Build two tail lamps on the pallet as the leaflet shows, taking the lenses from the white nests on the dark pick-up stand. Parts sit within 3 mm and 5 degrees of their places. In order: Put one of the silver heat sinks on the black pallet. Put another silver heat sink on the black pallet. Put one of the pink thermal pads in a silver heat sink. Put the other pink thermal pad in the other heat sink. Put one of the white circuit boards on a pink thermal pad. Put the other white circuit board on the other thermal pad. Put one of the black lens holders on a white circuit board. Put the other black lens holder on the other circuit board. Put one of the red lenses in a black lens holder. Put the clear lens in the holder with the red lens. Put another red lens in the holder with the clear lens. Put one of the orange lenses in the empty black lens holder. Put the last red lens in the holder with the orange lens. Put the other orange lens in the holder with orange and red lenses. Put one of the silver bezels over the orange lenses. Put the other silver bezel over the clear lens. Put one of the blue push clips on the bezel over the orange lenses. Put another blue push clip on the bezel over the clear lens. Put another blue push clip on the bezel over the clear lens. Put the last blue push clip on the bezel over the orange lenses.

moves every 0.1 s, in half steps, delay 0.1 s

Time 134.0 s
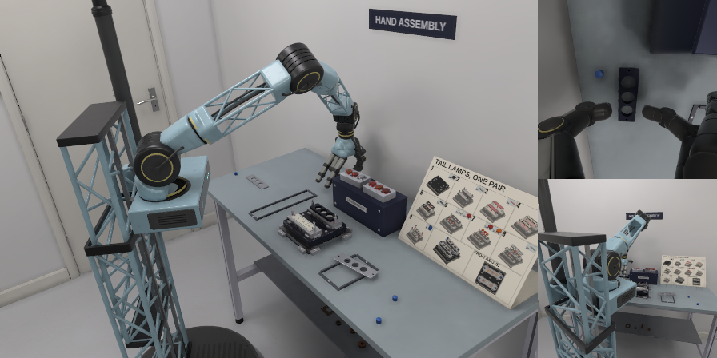C526 R556715674500600500414500450045t500464658i530624657m500533660r470625657e511578591

R498528498
R498534498
R498534498500500498500
R498528500
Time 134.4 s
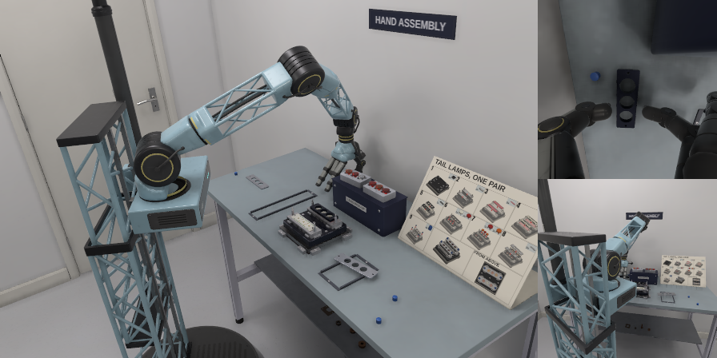C526 R556721674500600499414499450045t500464658i530624657m500533660r470625657e512581593

R498520500
R500512500
hold
hold
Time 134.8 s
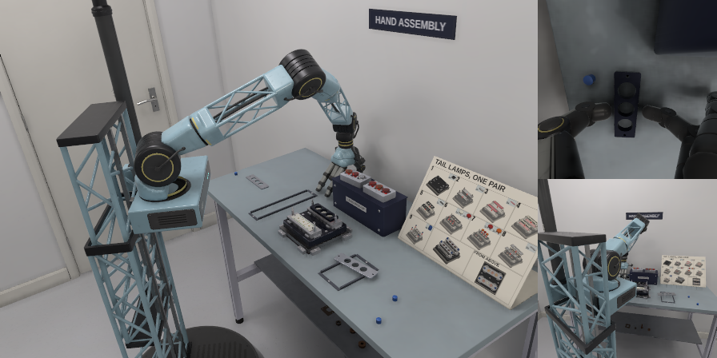C526 R555725674500600499414500450045t500464658i530624657m500533660r470625657e513583594

hold
Rt500502500m500496500
Rt500503500m500495500
Rm500495500
Rt500504500m500495500
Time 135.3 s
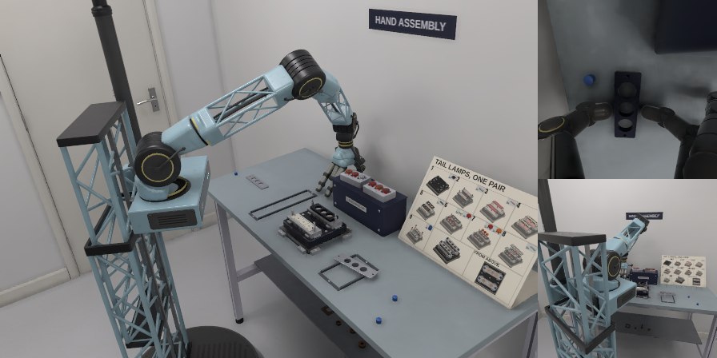C526 R555726674501600500414500450041t500466658i530624657m500530660r470625657e513583594

Rt500506500m500495500
Rm500495500
Rt500504500m500495500
Rt500500499m500498499r500499500
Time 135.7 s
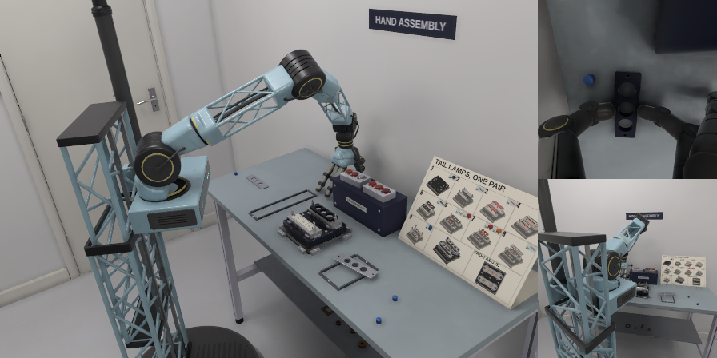C526 R555726674501600500414500450032t500470658i530624657m500525660r470625657e513583594

Rt500501498i500494505m500496497r500496503
Ri500493506r500493506
Rt500503499i500492506m500495498r500493506
R500496500i500492506r500492506
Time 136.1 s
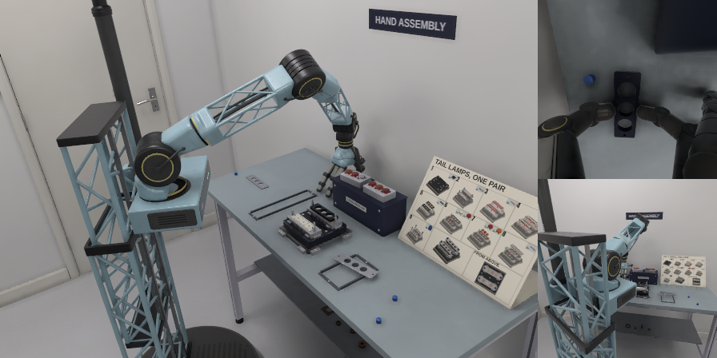C526 R555726674501600500414500450030t500470658i530619662m500524659r470620661e513583594

R500488500i500492506r500492506
R500478500i500493505r500492505
R500466500i500493505m500496499r500493505
R498456500
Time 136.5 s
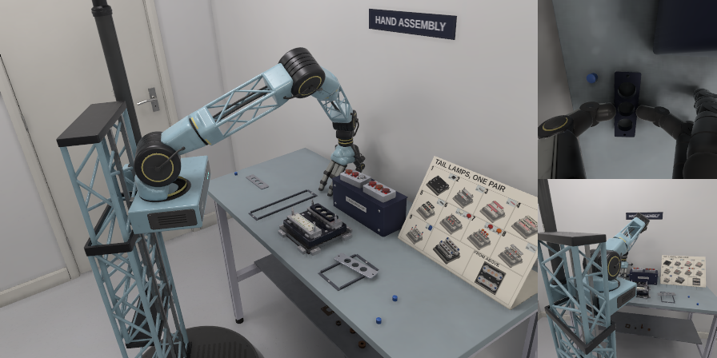C526 R556722674501600500414501450030t500470658i530610668m500524660r470610668e512582593

R498460500
R500470498
R502484498
hold
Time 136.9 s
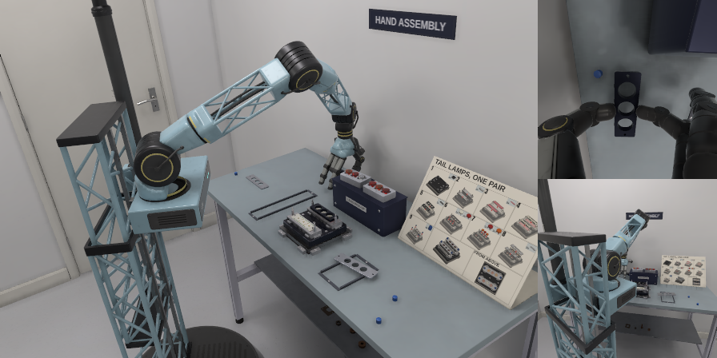C526 R555715674501600500414501450030t500470658i530606671m500524660r470607670e511577592

R500498500
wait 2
R492494496t500505498i500501499m500491497r500501499
R480486491t500509496i500500499m500486493r500500499
R465474482i500499500m500485493r500498501
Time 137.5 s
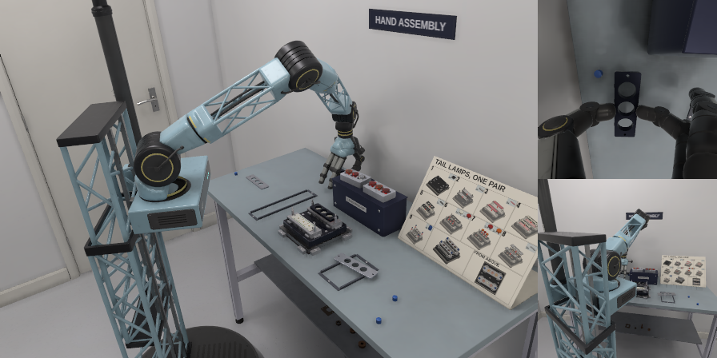C526 R555714674501600500414500450030t500470658i530606671m500523660r470607671e510576591

R449464473t500511495i500496502m500484492r500496502
R436454465i500496503m500483492r500495503
R426446458t500512495i500495503m500482492r500495503
R424442452i500496502m500481491r500496502
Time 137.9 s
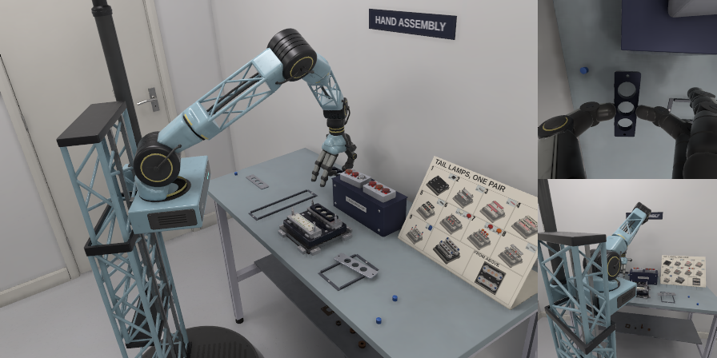C526 R545707668501600500414501450029t500470658i530603672m500523660r470603672e505564587

R427444448t500513494m500481490r500496502
R429452442i500497501m500480490r500496502
R429460436t500514493i500497502m500480489r500497502
R432472426
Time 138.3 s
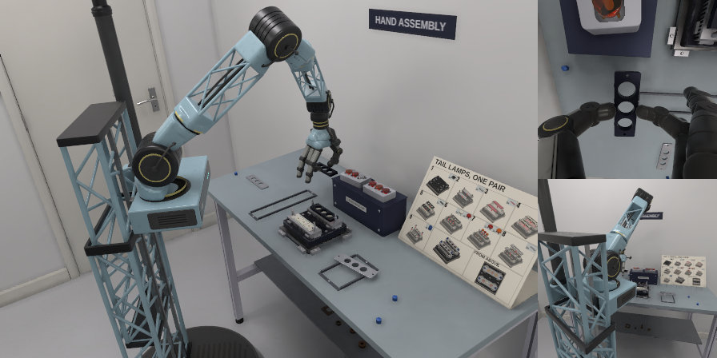C526 R529695657502600500414502450029t500470658i530599674m500523661r470599675e494547578

R436482421500498504500i500497501r500497501
R440492415
R447498411
R453502405
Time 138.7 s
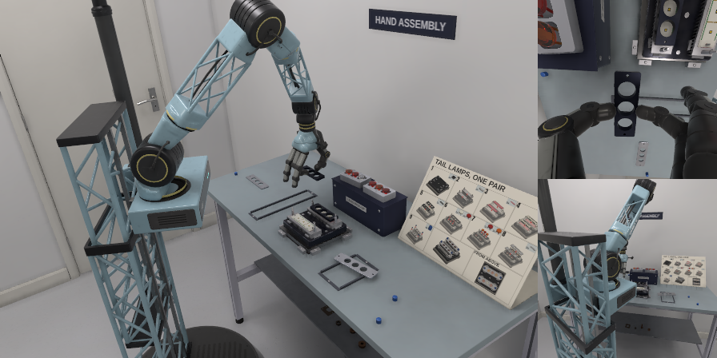C526 R516691640501600500414501449029t500471658i530595676m500523661r470595676e484536568

R459502402498500502500
R467500398
R473500396
R479500395
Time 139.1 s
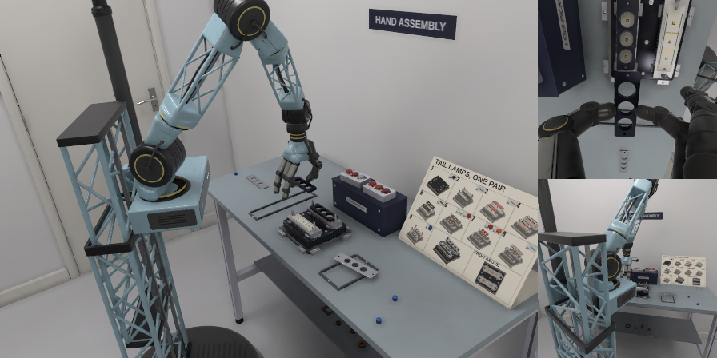C526 R507691619501600500414501449029t500471658i530595676m500523661r470594676e475529557

R485500397
R491506405
R496516416
R501530438
